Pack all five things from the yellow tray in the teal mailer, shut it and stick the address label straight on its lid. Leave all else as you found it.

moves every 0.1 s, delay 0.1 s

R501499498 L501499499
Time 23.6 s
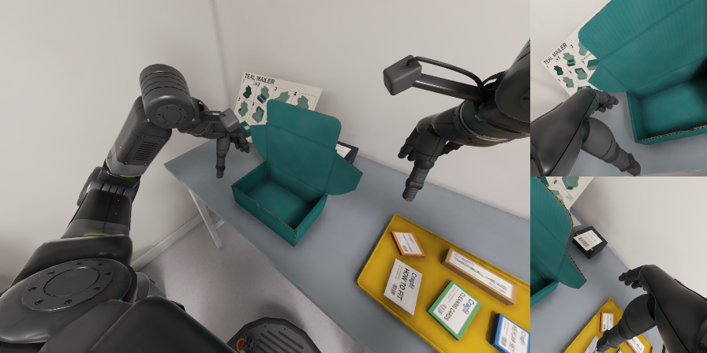C544 R561558310499600499546502589096t515488623i521606624m504606625r487607622l472604602e613543253 L474575342500600499453499411096t515512623i521394624m504394625r487393622l472396602e404577320 E528540

B499503498
B496511495
B491522489
L495499499 B487533484
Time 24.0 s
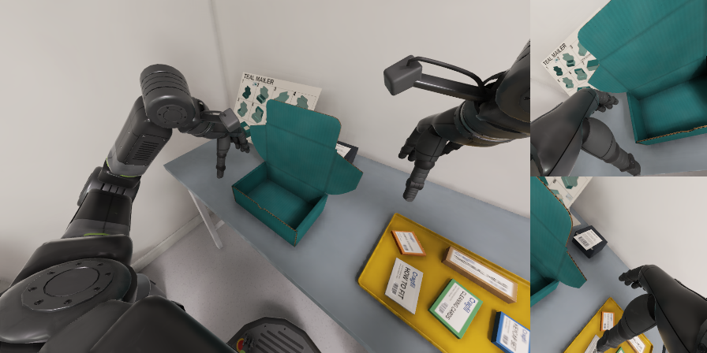C544 R560558310498600499546502589096t515488623i521606624m504606625r487607622l472604602e612543254 L474574342499600499454498411096t515512623i521394624m504394625r487393622l472396602e403577319 E528540

B483542479
B481549476
B479554473
B478558471
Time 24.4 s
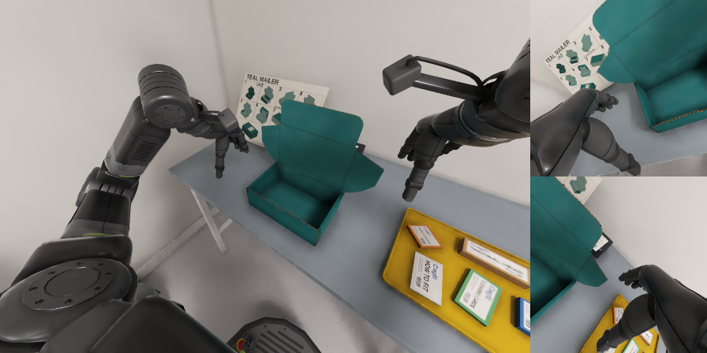C544 R560557310499600499546502589096t515488623i521606624m504606625r487607622l472604602e615543255 L474574342500600499454499411096t515512623i521394624m504394625r487393622l472396602e406577318 E528540

B478559471
B478559471
L500499499 B479556473
B480550475
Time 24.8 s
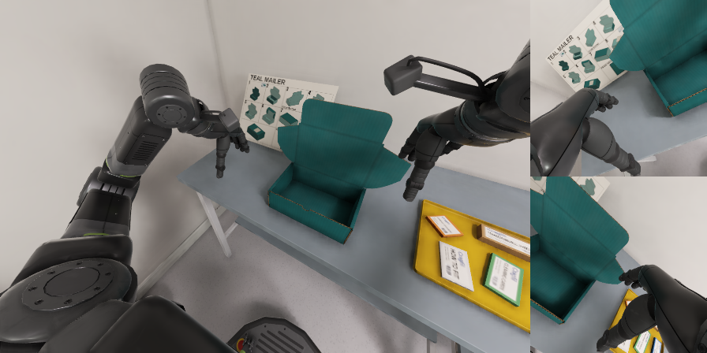C544 R561557310499600499546502589096t515488623i521606624m504606625r487607622l472604602e616543254 L474575342500600499454499411096t515512623i521394624m504394625r487393622l472396602e407577318 E528540

B483543479
B487535483
B491525488
B494513493
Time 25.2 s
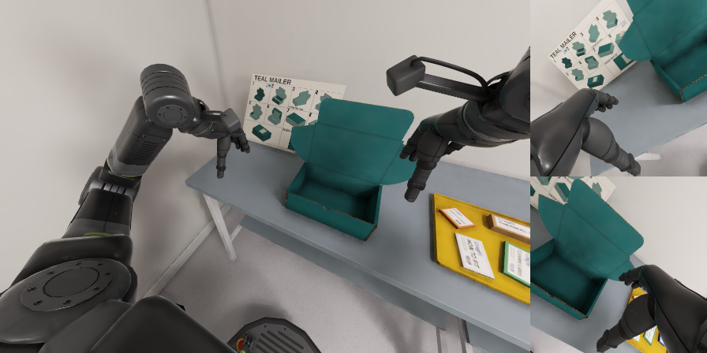C544 R562557310499600499546501589096t515488623i521606624m504606625r487607622l472604602e616543253 L475574342500600499454499411096t515512623i521394624m504394625r487393622l472396602e407577319 E528540

hold
hold
hold
R498499501
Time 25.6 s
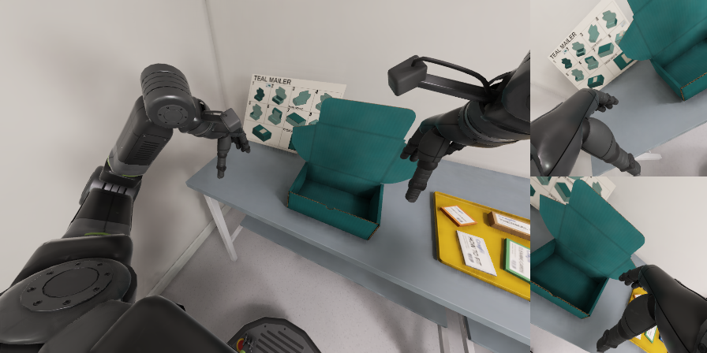C544 R561558310498600499546502589096t515488623i521606624m504606625r487607622l472604602e613544253 L475574342499600499453499412096t515512623i521394624m504394625r487393622l472396602e405577320 E528540

hold
hold
hold
hold
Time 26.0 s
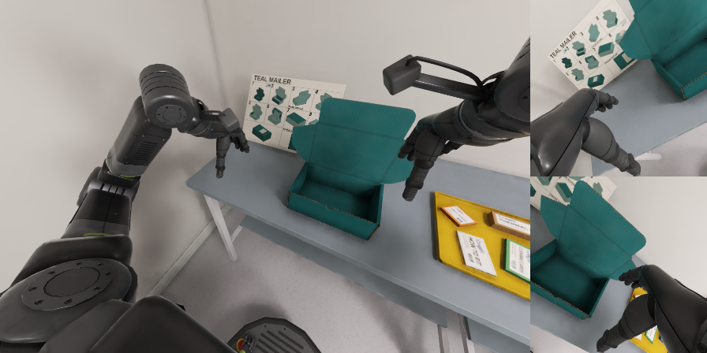C544 R561557310499600499546502589096t515488623i521606624m504606625r487607622l472604602e613543253 L474575342500600499453499411096t515512623i521394624m504394625r487393622l472396602e404577319 E528540

E499500
E484496
E456490
E422481
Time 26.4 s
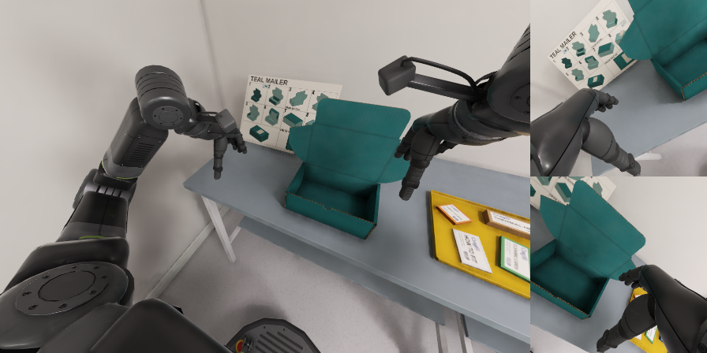C544 R558558312499600499543502590096t515488623i521606624m504606625r487607622l472604602e612543257 L470575341500600499456499410096t515512623i521394624m504394625r487393622l472396602e401577316 E526540

E392474
E375470
E374470
E390474
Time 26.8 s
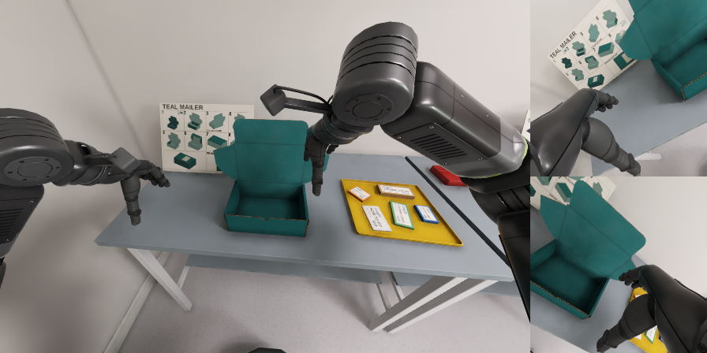C538 R516560329499600498500502600096t515488623i521606624m504606625r487607622l472604602e588546302 L424577317500600499500499400096t515512623i521394624m504394625r487393622l472396602e373579264 E500533

E420481
hold
hold
hold
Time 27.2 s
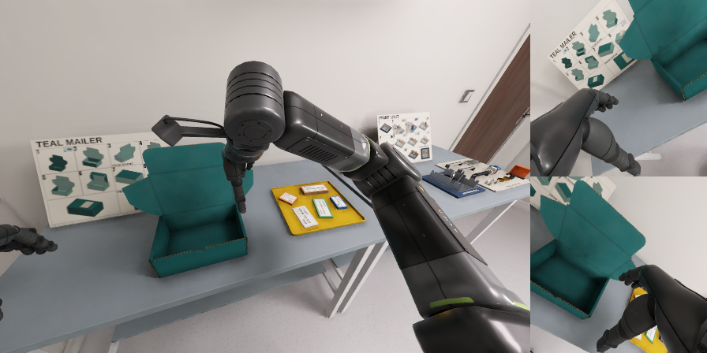C533 R482562328500600498467502594096t515488623i521606624m504606625r487607622l472604602e559547327 L399579287501600499533499406096t515512623i521394624m504394625r487393622l472396602e368581221 E481529

hold
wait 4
Ri498500500m500488501r500494501l500499500
Ri496500500m500457488r500467498l502482507
Ri495500500m502442464r502439474l505451500
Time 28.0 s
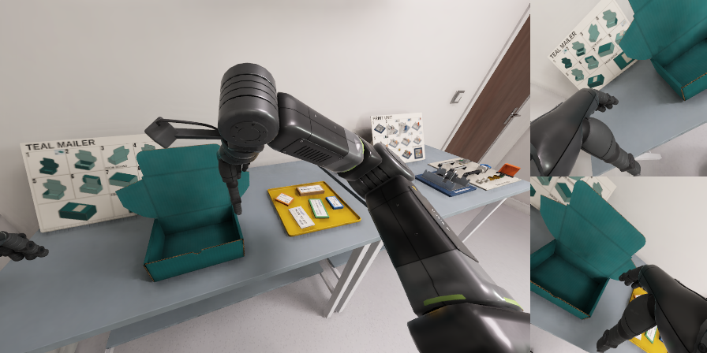C533 R481562328500600498466502594096t515488623i521606624m504603626r487605622l472604603e558547328 L399579286501600499534499406096t515512623i521394624m504394625r487393622l472396602e368581219 E480529

Rm502459455r502447453l507439474
Ri498500500m502483467r504473453l505459452
Rl503486463
Rm500498493r500499492l500500483
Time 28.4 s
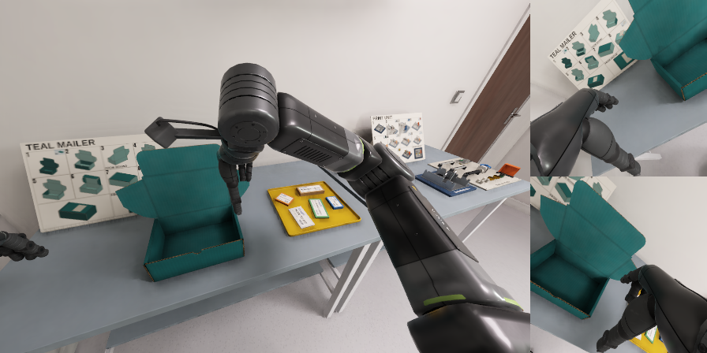C533 R481562328500600498466502594072t515488623i516604624m506545581r490541578l478538578e558547328 L399579286501600499534499406096t515512623i521394624m504394625r487393622l472396602e368581219 E480529

Rr500500498
R506504503500496500500t500505501i500495501r500500496l501501497e510502499
R515515512500488500500t500510502i500490502e535505496
R525524519500481500500t500512501i500488501e554512492
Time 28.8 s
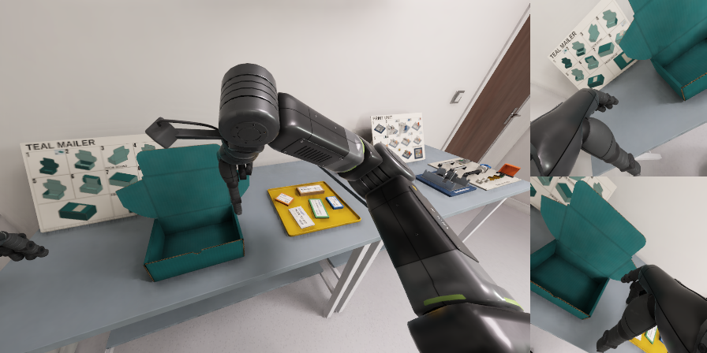C533 R481562328500600498465502594071t515488623i515605624m506543575r490540569l478538561e559548328 L399579286501600499534499406096t515512623i521394624m504394625r487393622l472396602e368581219 E480529

R531527523500477501500t500511499i500493500e559522488
R532526523500476501500t500506499i500496500
R532526523500476501500i500496498
R531527523500475501500t500503500i500497500
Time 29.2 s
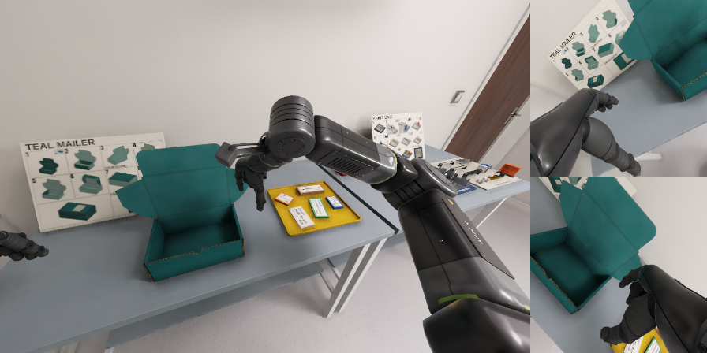C533 R491572337501600498439502579049t515503624i515592625m506543574r490540566l479539560e580555323 L399579286501600499534499406096t515512623i521394624m504394625r487393622l472396602e368581219 E480529

R531527525500475501500t500510500i500491501m500500498r500501498l500500499
R531527525500475500500t500502500i500499500m500501500r500501500l500500499
R531525525501475500500t500504501i500495499m500500499r500500499
R531524524501475500500t500507501i500492499m500500497r500500497l500500497
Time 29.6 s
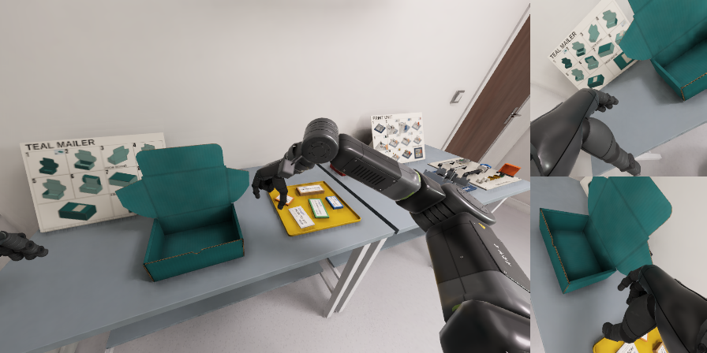C533 R504584346501600498415502553040t515509624i515585625m506543573r490540565l479539559e595565316 L399579286501600499534499406096t515512623i521394624m504394625r487393622l472396602e368581219 E480529

R531523523501476500500t500509500i500490499l501500497
R530523523500476500500t500493498i500507499m500500502r500500502l500500502
R529523523500475500500t499490498r500500502l500500502
R528522523500475500500r500500502l500500502
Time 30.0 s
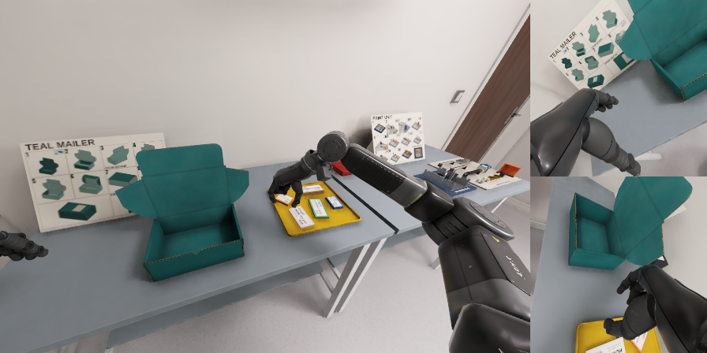C533 R516594356501600499402501522032t515514624i515579624m506543572r490540563l479539557e601569312 L398579286501600499534499406096t515512623i521394624m504394625r487393622l472396602e368581219 E480529

R528522523501475500500r500500501
R528522523501475500500
R529521523501475500500e482502512
R526523520501478500500
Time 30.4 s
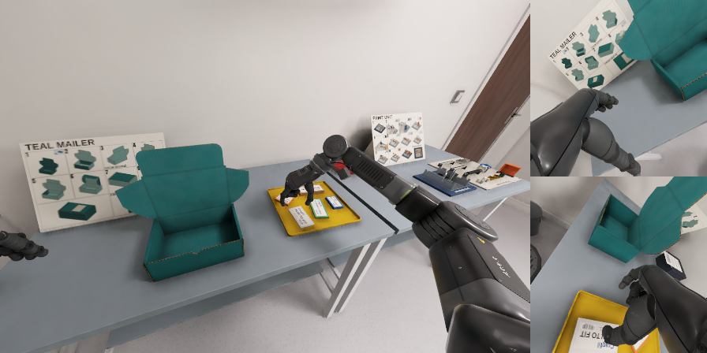C533 R528603365501600499401501488046t515505623i515588624m506543574r490540566l479539559e597573314 L399579286501600499534499406096t515512623i521394624m504394625r487393622l472396602e368581219 E480529

R517526514501485499500
R509524506500492499500
R504513502
hold
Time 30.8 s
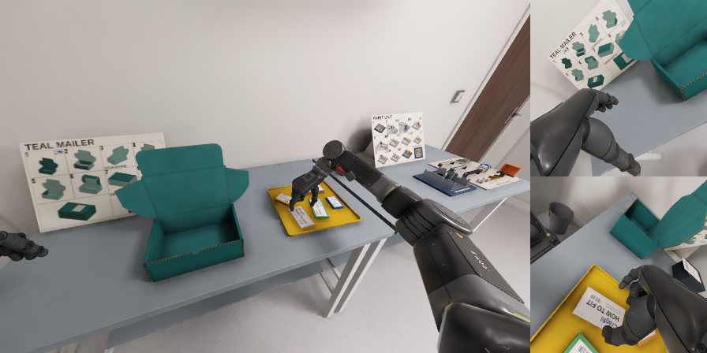C533 R536613371501600499406501466046t515505623i515588624m506543574r490540566l479539559e591575317 L399579286501600499534499406096t515512623i521394624m504394625r487393622l472396602e368581219 E480529

hold
hold
R500499499
hold
R500498498
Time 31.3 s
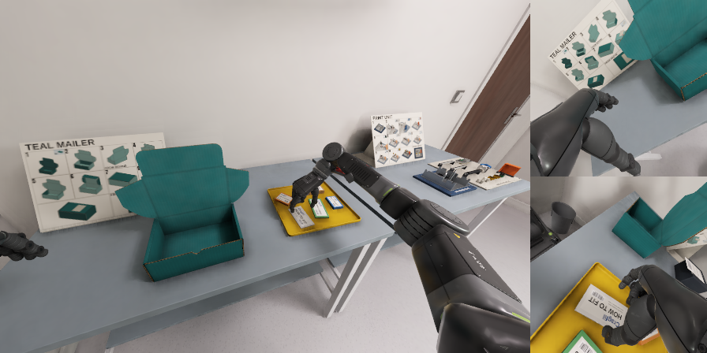C533 R536614372501600499406501465046t515505623i515588624m506543574r490540566l479539559e590575317 L398579286501600499534499406096t515512623i521394624m504394625r487393622l472396602e368581219 E480529

hold
hold
hold
R500506499
R500513499
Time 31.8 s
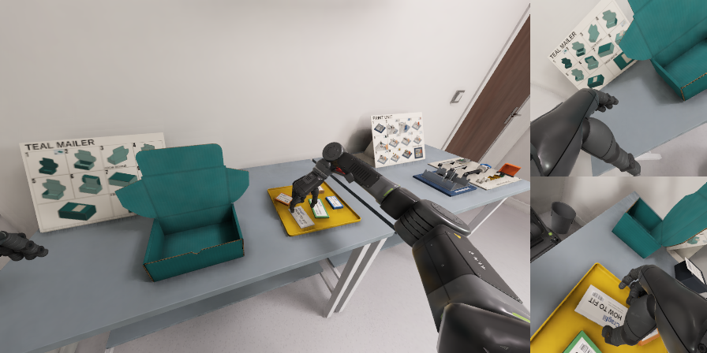C533 R536614371501600499406501465046t515505623i515588624m506543574r490540566l479539559e591575317 L399579286501600499534499406096t515512623i521394624m504394625r487393622l472396602e368581219 E480529

R500518500501500499500
R500518501
R500515500
R500511499
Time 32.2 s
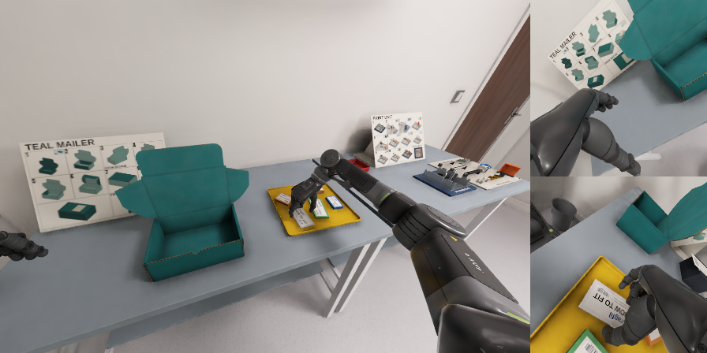C533 R536621372502600500406502465046t515505623i515588624m506543574r490540566l479539559e590578316 L399579286501600499534499406096t515512623i521394624m504394625r487393622l472396602e368581219 E480529

R500506499
hold
R500501499500500499500
Ri499500500
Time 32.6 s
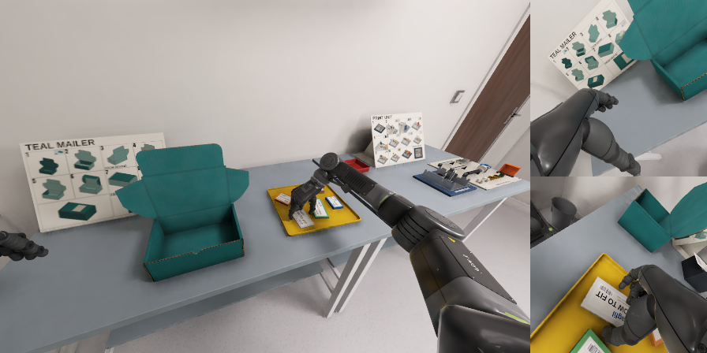C533 R536624372502600500406502465046t515505623i515588623m506543574r490540566l479539559e590579316 L399579286501600499534499406096t515512623i521394624m504394625r487393622l472396602e368581219 E480529

hold
R500503499t501503495i500496492
R500506499t501504493
R500508499t500504493i500496492
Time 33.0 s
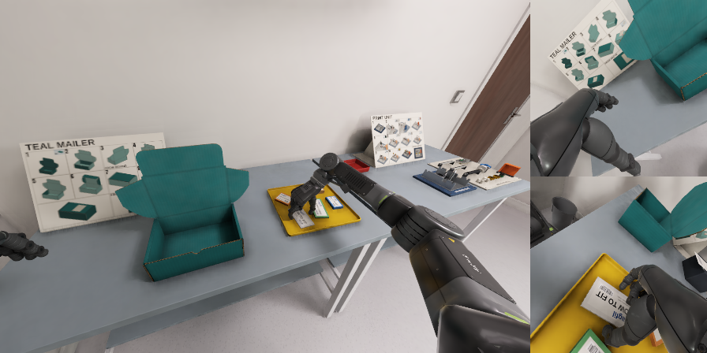C533 R536624372502600500406502465043t515506620i515585619m506543574r490540566l479539559e590579316 L399579286501600499534499406096t515512623i521394624m504394625r487393622l472396602e368581219 E480529

R500506499t500506492i500496493
R500505499t501506492i501495493
R500505499t501506493i501495495
R500503500t500501500i500499500
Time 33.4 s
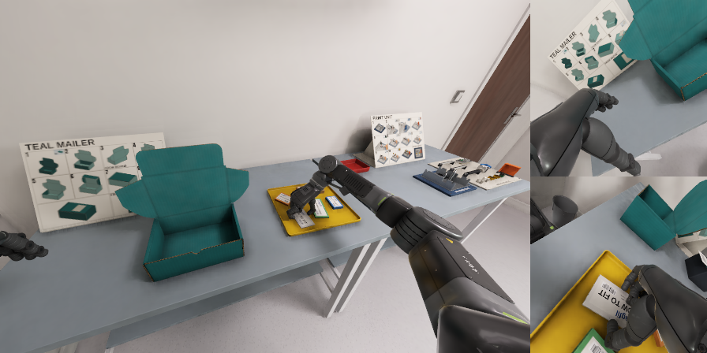C533 R536627372503600500406503465034t516513610i516580609m506543574r490540566l479539559e590580316 L399579286501600499534499406096t515512623i521394624m504394625r487393622l472396602e368581219 E480529

Rt499503502i500496501m500500499r500500499
Ri500495501m500500497r500500497l500501498
R500500499t499504501
R501499499m500500497r500500497l501500497
